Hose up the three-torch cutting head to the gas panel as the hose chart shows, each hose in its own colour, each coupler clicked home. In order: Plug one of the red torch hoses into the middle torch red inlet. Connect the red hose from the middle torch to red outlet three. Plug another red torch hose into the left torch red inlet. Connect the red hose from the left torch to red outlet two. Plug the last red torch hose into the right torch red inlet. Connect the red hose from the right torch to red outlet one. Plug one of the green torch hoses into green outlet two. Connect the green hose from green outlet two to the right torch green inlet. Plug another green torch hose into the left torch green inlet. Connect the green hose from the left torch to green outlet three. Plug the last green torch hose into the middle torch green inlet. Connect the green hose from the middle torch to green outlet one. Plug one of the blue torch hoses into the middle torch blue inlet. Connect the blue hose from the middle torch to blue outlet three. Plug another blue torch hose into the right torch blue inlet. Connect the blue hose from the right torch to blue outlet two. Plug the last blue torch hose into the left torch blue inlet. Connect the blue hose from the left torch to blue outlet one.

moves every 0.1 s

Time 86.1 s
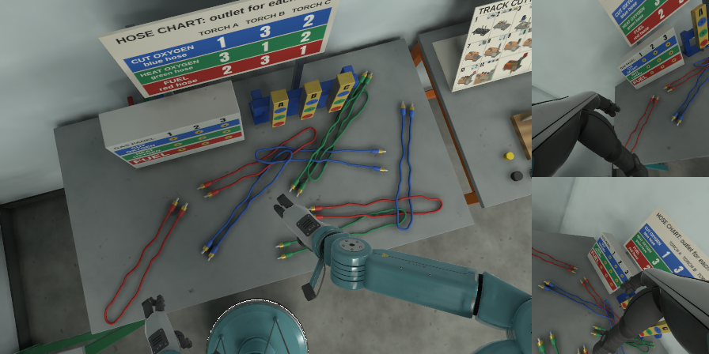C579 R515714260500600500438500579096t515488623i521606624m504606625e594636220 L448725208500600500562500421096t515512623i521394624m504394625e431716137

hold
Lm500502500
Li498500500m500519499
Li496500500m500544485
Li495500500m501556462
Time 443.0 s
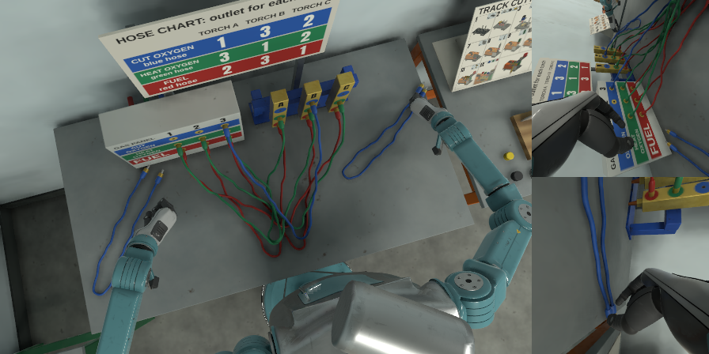C579 R629808371535570562415496553010t515529624i515565625m506543575e660752267 L428751273455576546428500431010t515471624i516435625m506456574e421718165

R500513500
R499508501
R497503503
R495501504499500500500i500499500
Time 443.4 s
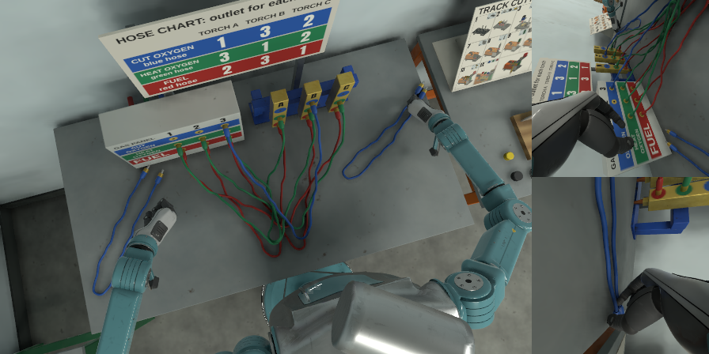C579 R629811371535570562415495553010t515529624i515565625m506543575e658753267 L428751273455576546428500431010t515471624i516435625m506456574e421718165

R495501503
Ri500500501
hold
Rt501502501i500499501
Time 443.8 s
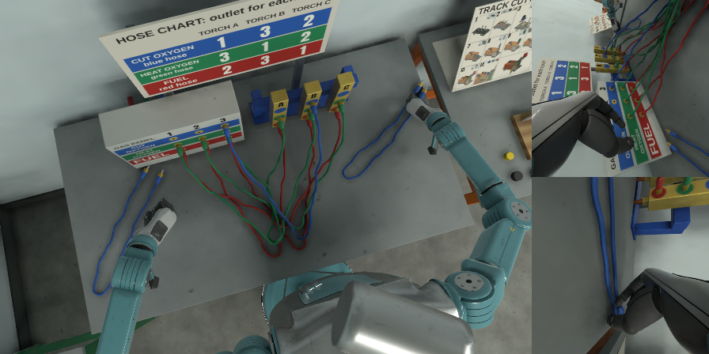C579 R628811372535571562415496553009t514529624i515563625m506543575e657753268 L428751273455576546428500431010t515471624i516435625m506456574e421718165

Rt501504500i501495500
Rt501505500i501494500
Rt501506500i501493500
Rt500505500i501494500
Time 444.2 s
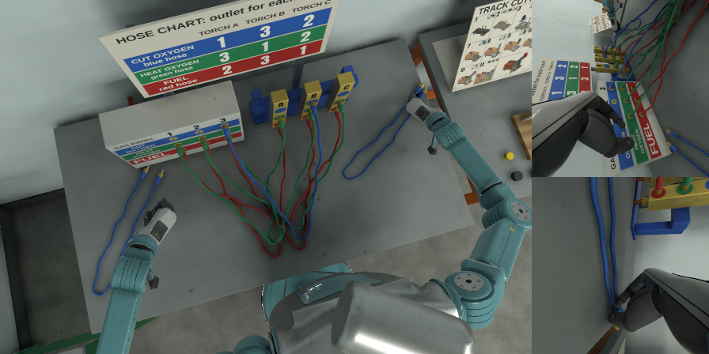C579 R628811372534571562415496553002t515534624i516558626m506544575e657753268 L428751273455576546428500431010t515471624i516435625m506456574e421718165

Rt501505500i501493500
Rt501505500i501493499
Rt501506500i501493499
hold
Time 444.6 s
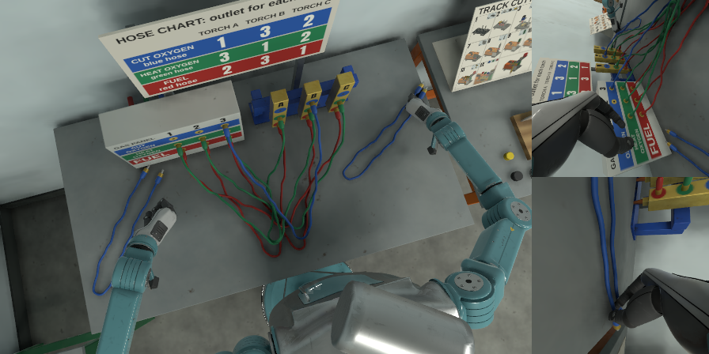C579 R627811372534571562415496552000t514536625i516554626m506544575e657753268 L428751273455576546428500431010t515471624i516435625m506456574e421718165

Rt502515495i503485495m500500498
Rt503527489i505473488m500500497
Rt505535483i507465481
Rm500500497
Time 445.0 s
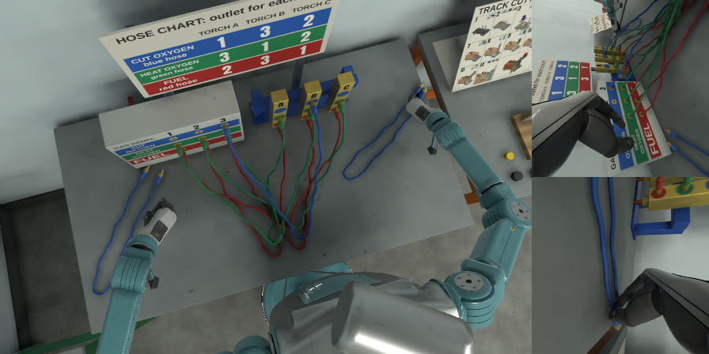C579 R628811372535571562415496553000t514537625i517553626m506544572e657753268 L428751273455576546428500431010t515471624i516435625m506456574e421718165

Rm500500497
Rm500500497
R500499500m500500497
R500494499m500500497
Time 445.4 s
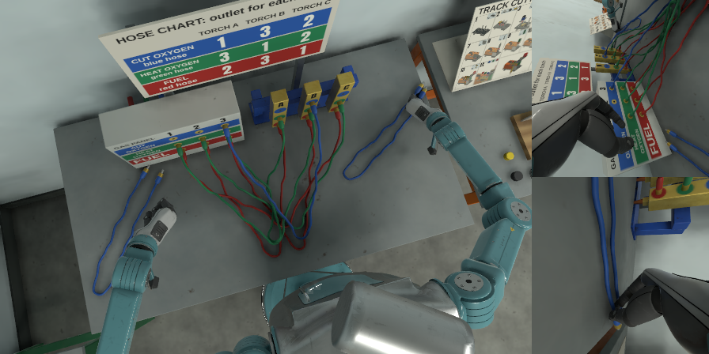C579 R628811372535571561415496553000t514537625i516553626m506544569e657753268 L428751273455576546428500431010t515471624i516435625m506456574e421718165

R498485496500499500500t505533485i507468483m500500497
R493474488500496500500t504526489i505475488m500500497
R488467481500492500500t502518494i503482493m500500497
R484462477499490500500t503519493i504481492m500500497
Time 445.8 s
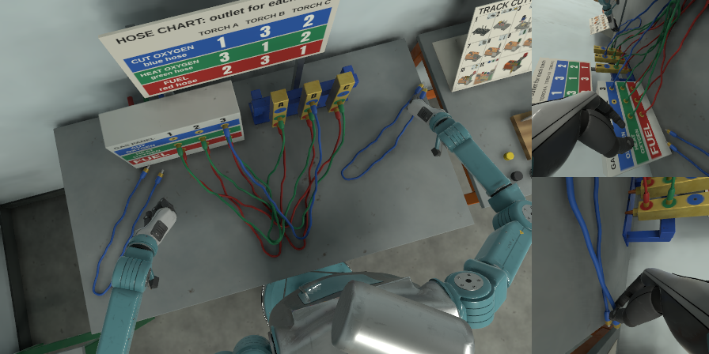C579 R625802368531571563412496548000t515537625i517554626m506544565e663748265 L428751273455576546428500431010t515471624i516435625m506456574e421718165

R481459476498488500500t503522491i504477490m500501498
R479455475498487500500t502526490i503474488
R478454474498487500500t504529488i506471486
R477454475498487500500t504531486i506468484
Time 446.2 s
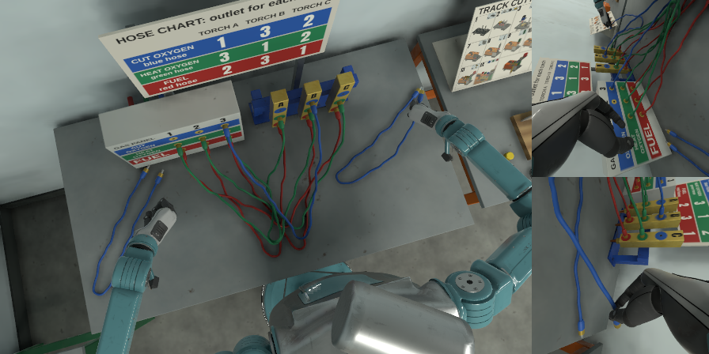C579 R616784357520572566405497532000t514537625i516553626m506545563e670736262 L428751273455576546428500431010t515471624i516435625m506456574e421718165

R474456476499487500500t505534484i507466482
R469459477499487500500
R464465477498487500500t504533485i506468483
R458473477498487500500t504526489i505474488m500501499
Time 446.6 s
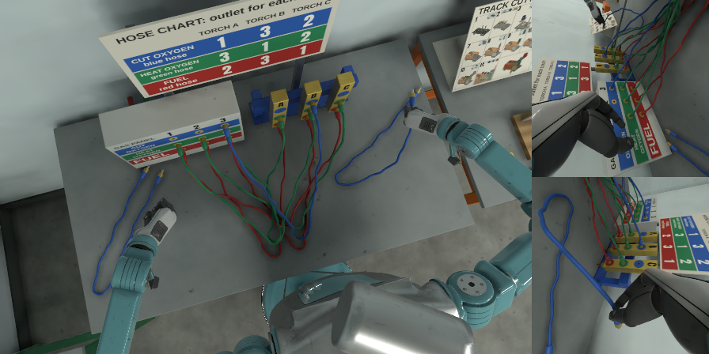C579 R605768349510573568401498516000t514537625i517553626m506545563e672730262 L428751273455576546428500431010t515471624i516435625m506456574e421718165

R453481478499487500500t503521492i504479491
R450486480499487500500t502518494i503482493
R450488480499487499500
R450491478499487499500
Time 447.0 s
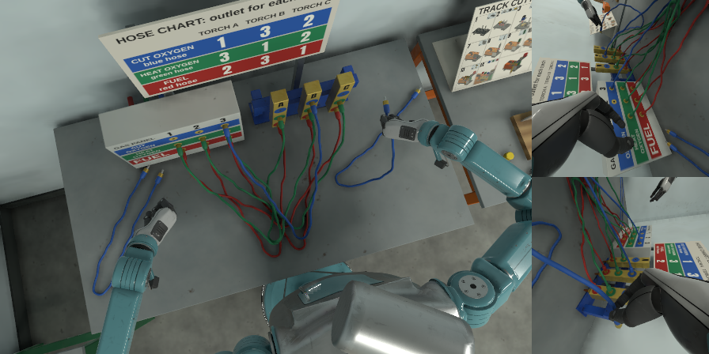C579 R585761340497574567400499497000t514537625i516553626m506546562e666734269 L428751273455576546428500431010t515471624i516435625m506456574e421718165

R452495480499488500500
R455502491498488500500
R463508504499489500500
R476512516499492500500t502519493i503480492m500500501
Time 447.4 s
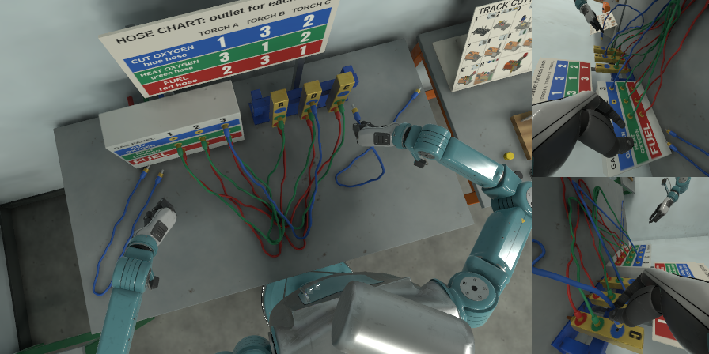C579 R563760334485575564403499478000t515537625i517553626m506546562e654739278 L428751273455576546428500431010t515471624i516435625m506456574e421718165

R489512521500496500500t503523491i504477490
R496508517500498500500t503526489i504474488
R498504509t504529488i506471486
R499501504t503524491i504476490m500500499
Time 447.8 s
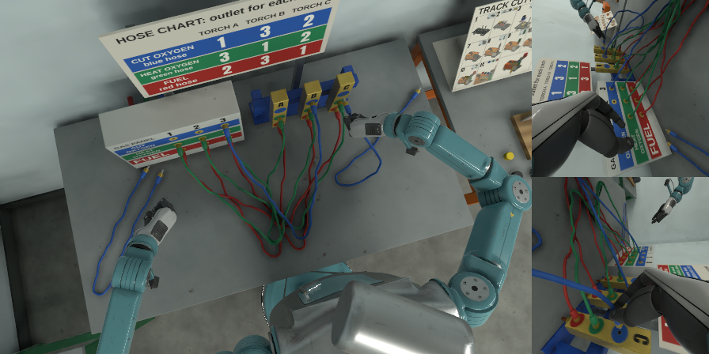C579 R560764341482576563404500473000t514537625i517553626m506546563e649741282 L428751273455576546428500431010t515471624i516435625m506456574e421718165

Rt502518494i503482493
hold
hold
Rm500500501
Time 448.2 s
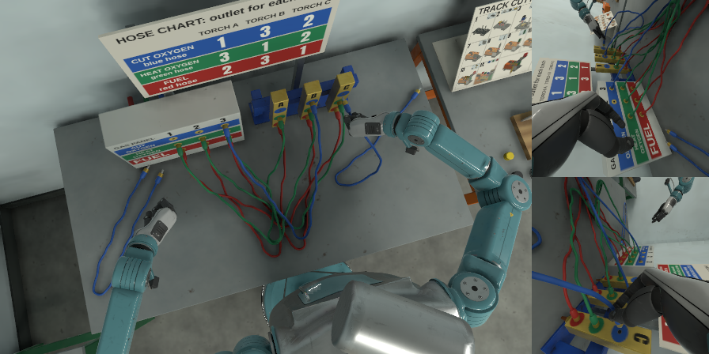C579 R560764341482576563404500474000t514536625i516552626m506546562e649742282 L428751273455576546428500431010t515471624i516435625m506456574e421718165

hold
hold
R502501503
R504502506
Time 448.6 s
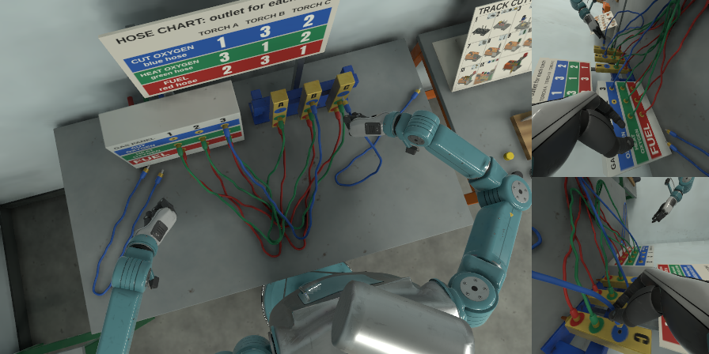C579 R560764342482576563404500474000t514536625i517552626m506546563e649742282 L428751273455576546428500431010t515471624i516435625m506456574e421718165

R503501508
R500500507
R498499506
R498500505
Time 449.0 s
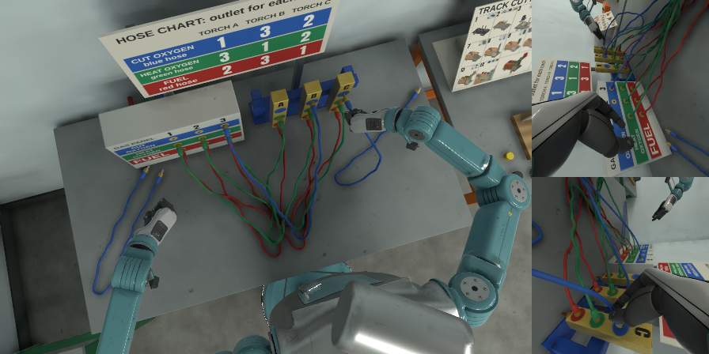C579 R561764344482576563404499474000t514536625i517552626m506546563e648742282 L428751273455576546428500431010t515471624i516435625m506456574e421718165

R499500503
hold
Rt503522492i504479491
Rt503525490i504476489
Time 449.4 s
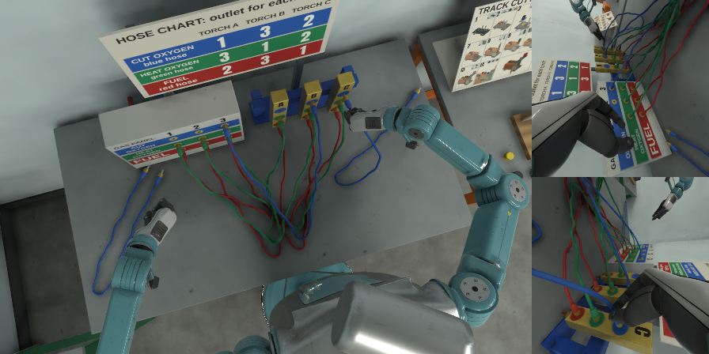C579 R560764345482576563404500474000t514536625i517552626m506546563e647742283 L428751273455576546428500431010t515471624i516435625m506456574e421718165

Rt503528488i505473487
Rt504530487i506470485
Rt504533485i506467483
R500500501500501500500t505534483i507466481
R497500501500505500500
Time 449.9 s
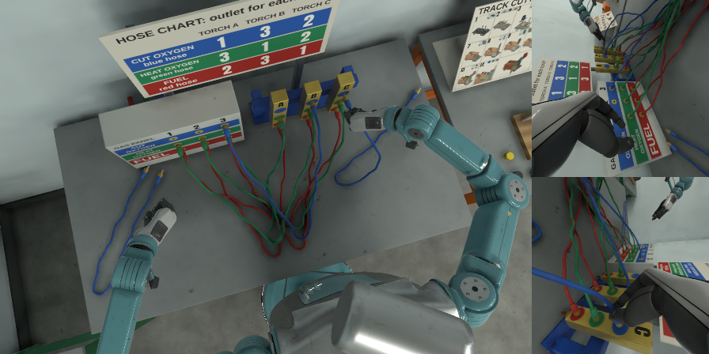C579 R560764345483576563403500474000t514537625i517552626m506546563e647742283 L428751273455576546428500431010t515471624i516435625m506456574e421718165

R494499501500510499500
R493499503500509500500t505534484
R495499507
R497500511
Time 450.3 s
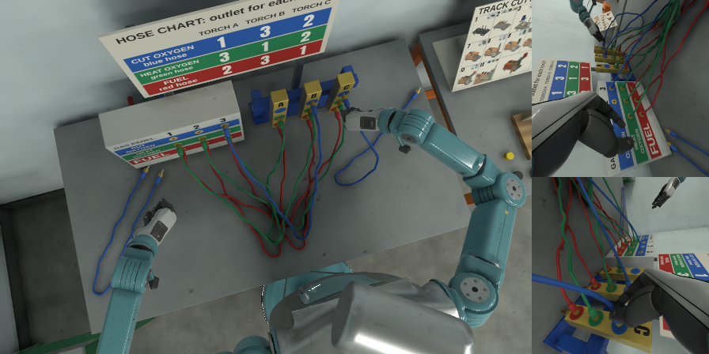C579 R558764346489576564401500484000t514537625i516552626m506546563e645742284 L428751273455576546428500431010t515471624i516435625m506456574e421718165

R497501514
R497501514
R498500512
R500500503
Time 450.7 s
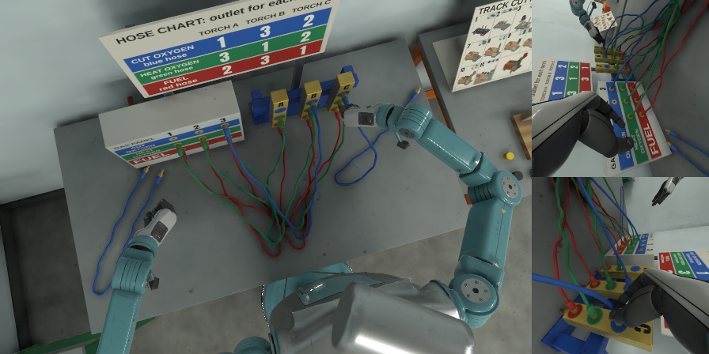C579 R558764348489576563401500484000t514537625i517552626m506546563e643742285 L428750272455576546428500431010t515471624i516435625m506456574e421718165

R502500494e508497497
R502500494
R500500497
Rt504529487i506471485m500500499
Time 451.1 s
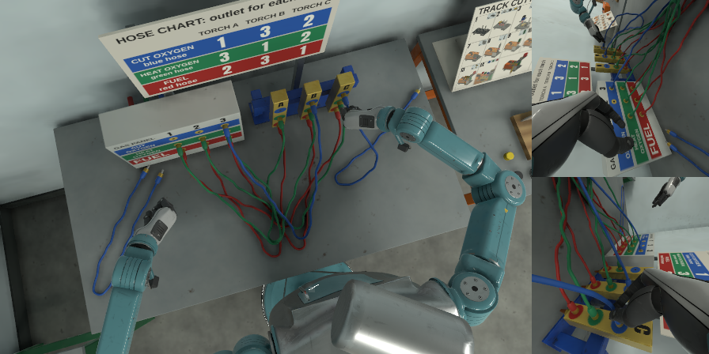C579 R558764347489576564401500484000t514537625i516553626m506546563e645741284 L428751273455577546428500431010t515471624i516435625m506456574e421718165

Rt503523491i504478490
Rt504526490i505474488
Rt503524490i504476489m500499501
R500499499t502514495i502487495m500499504
R500500500t501500498i499503499m500498508
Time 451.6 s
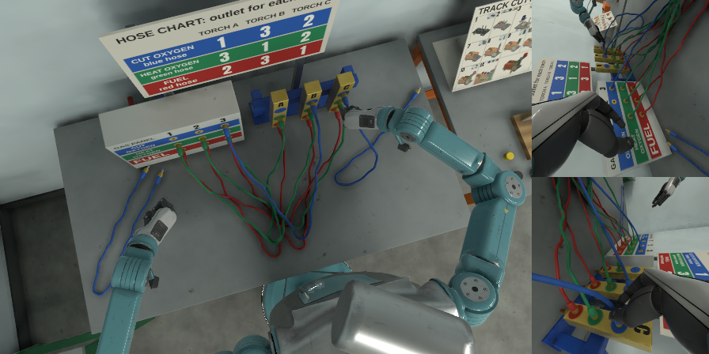C579 R558764347489576564401500484000t514537625i517554626m506545564e645741284 L428751273455576546428500431010t515471624i516435625m506456574e421718165

Rt501493499i498511499m500497509
Rt501492500i498512499m500499508
Rt502492500i499511499m500499504
Rt500496500i499504500m500501502
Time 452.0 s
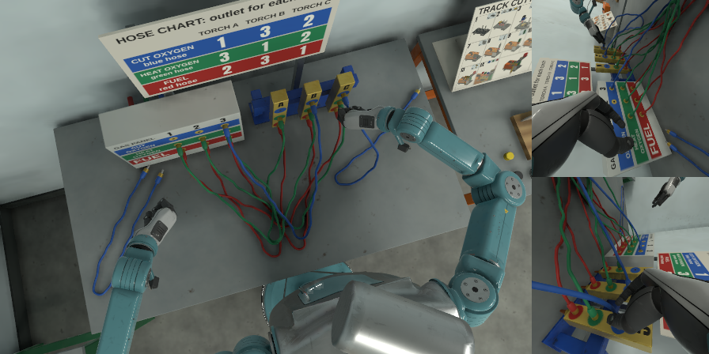C579 R558764347489576564401500484010t515529624i515565625m506543573e645741284 L428751273455576546428500431010t515471624i516435625m506456574e421718165

Rt500499500m500501501
Rt500501500
R500499500i500499500
R500496497
R502491493
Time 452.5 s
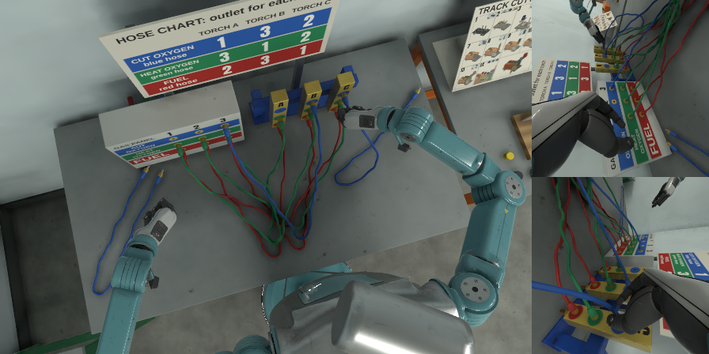C579 R558764346489576564401500484010t515529624i515565625m506543574e645741284 L428751273455576546428500431010t515471624i516435625m506456574e421718165

R512489492500502500500
R524491492500505500500
R537504502501509500500
R546518514501514501500
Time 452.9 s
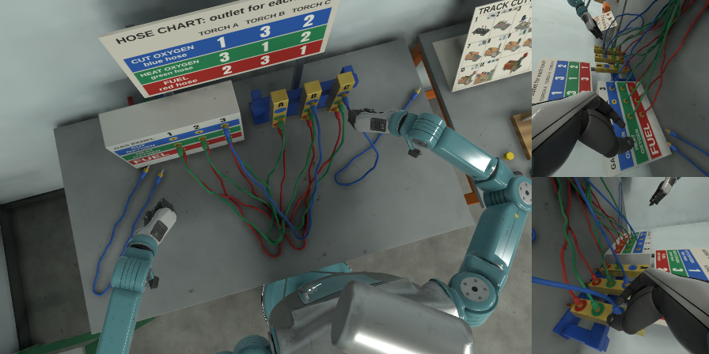C579 R565760344492576565401499489010t515529624i515565625m506544574e653739280 L428751273455576546428500431010t515471624i516435625m506456574e421718165

R549527521501516501500
R549528524502517501500
R547528524502517500500
R546528524502517500500
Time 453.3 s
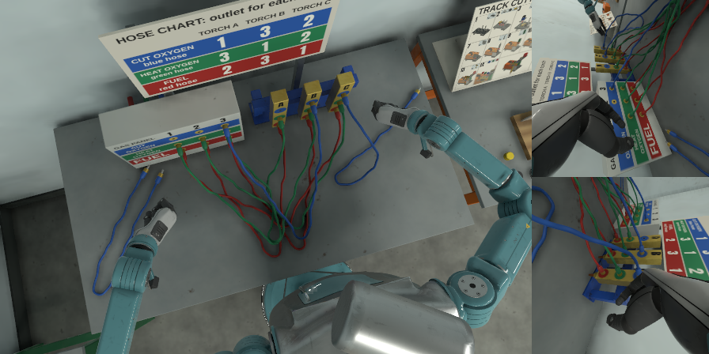C579 R588773354509574567401498515010t515529624i515565625m506544574e661741272 L428751273455576546428500431010t515471624i516435625m506456574e421718165

R545528525502517500500
R545528526502518500500
R543529525502518500500
R542531524502517500500
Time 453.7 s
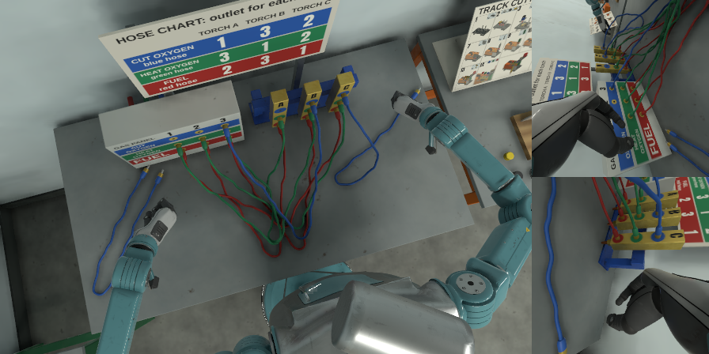C579 R606783363523573565407497537010t515529624i515565625m506544574e662744269 L428751273455576546428500431010t515471624i516435625m506456574e421718165

R534532519502517500500
R523531513502516500500
R511525507501513500500
R503517502501509500500
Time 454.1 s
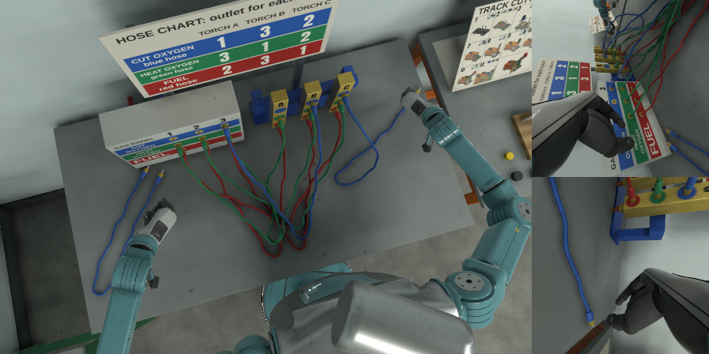C579 R619797370538571558419496559010t515529624i515565625m506544574e658752269 L428751273455576546428500431010t515471624i516435625m506456574e421718165

R499508500
R498503499
hold
hold
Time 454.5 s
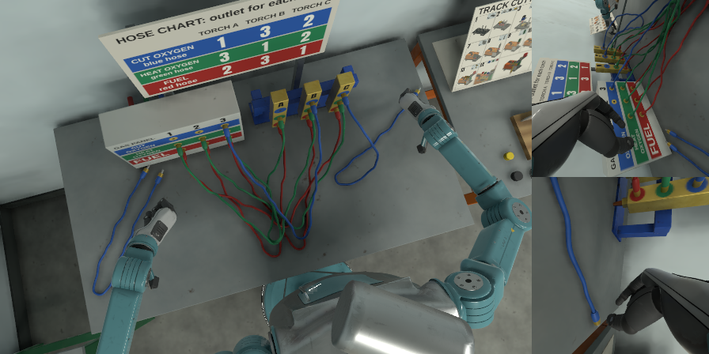C579 R619799370541571557421495561010t515529624i515565625m506544574e657754268 L428751273455576546428500431010t515471624i516435625m506456574e421718165

R500500500
R501503501
R502512504
R503520506
R504526505
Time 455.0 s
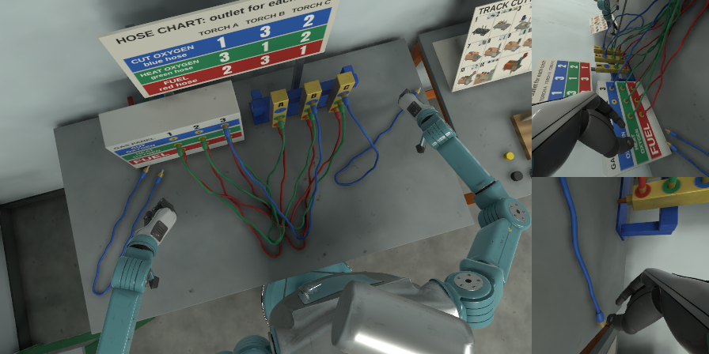C579 R620802371541571557421495562010t515529624i515565625m506544574e655756269 L428751273455576546428500431010t515471624i516435625m506456574e421718165

R504525503
R501519501
R500511500
R499505500
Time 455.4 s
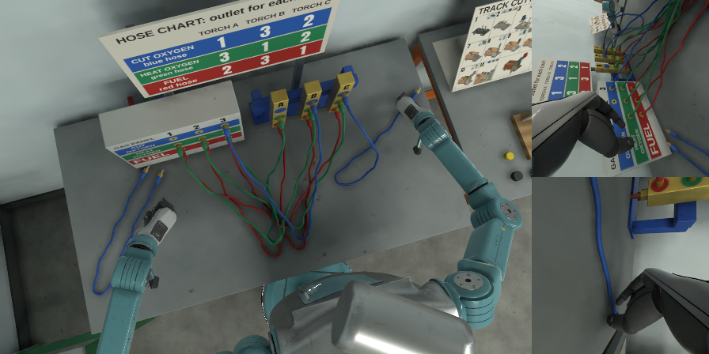C579 R621811372541571558421495561010t514529624i515565625m506544574e652759269 L428751273455576546428500431010t515471624i516435625m506456574e421718165

hold
hold
Rt502504500i501496500
hold
Rt502505500i501496500
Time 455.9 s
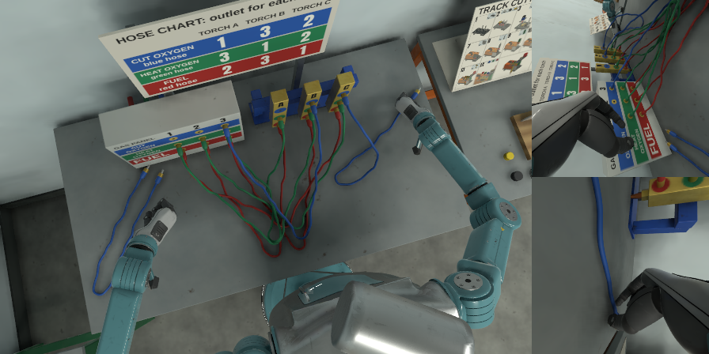C579 R621812372541571558421495561008t513530624i516562625m506544574e652759269 L428751273455576546428500431010t515471624i516435625m506456574e421718165

Rt502505500i500496500
Rt502505500i500496500
Rt502505500i500495500
Rt502505500i501495500
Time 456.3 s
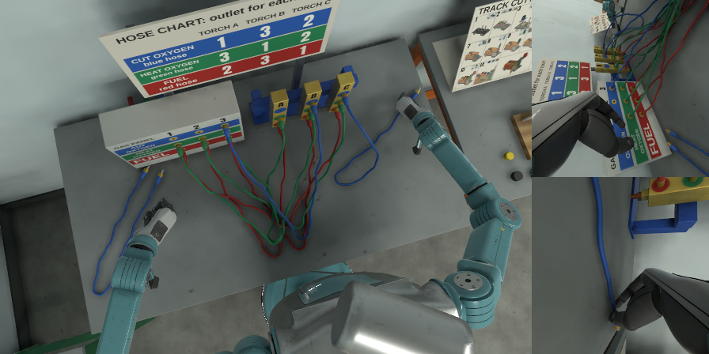C579 R620811373541571558421495561002t514535624i516559626m506544574e652759269 L428751273455576546428500431010t515471624i516435625m506456574e421718165

Rt502505500i501495500
Rt502505500i501494500
Rt501506500i501493500
Rt501507500i501492499
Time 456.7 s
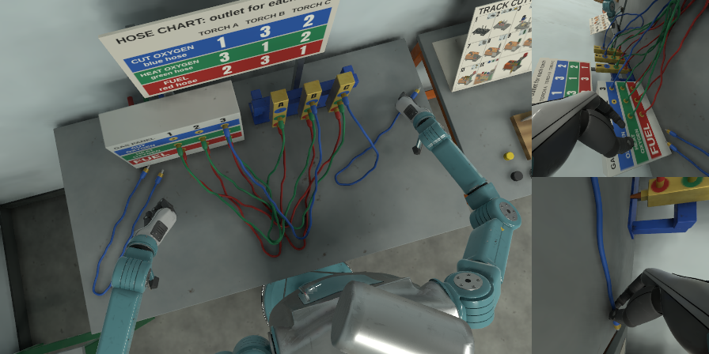C579 R620811373541571558421495561000t514537625i516556627m506544574e652759269 L428751273455576546428500431010t515471624i516435625m506456574e421718165

Rt502511497i502489497
Rt503523491i504477491m500500497
Rt505532484i507466483
Rt505535483i507465482m500500497
